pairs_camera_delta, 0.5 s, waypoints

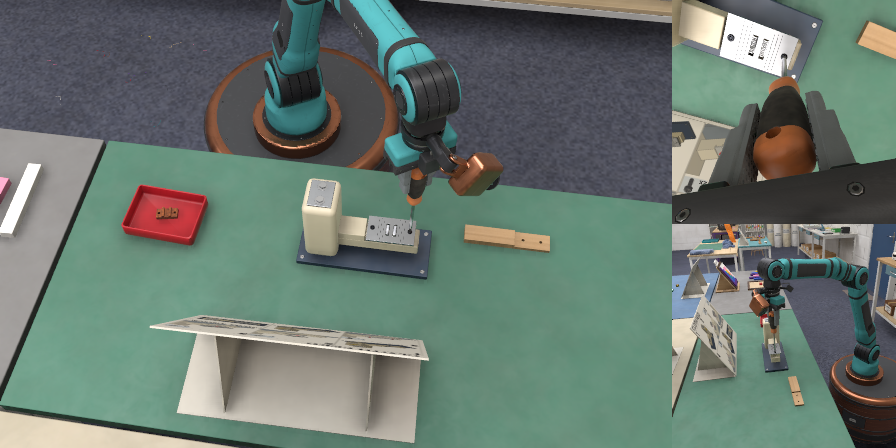R 139 -74 1313, 1 55 83, 91 -35 22, 33. Camera 1295, -2 -55 -83

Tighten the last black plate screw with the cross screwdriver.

position x=+1 y=+1 z=+2 rotation rx=+0.2 ry=+18.5 rz=+27.8 grip=-31
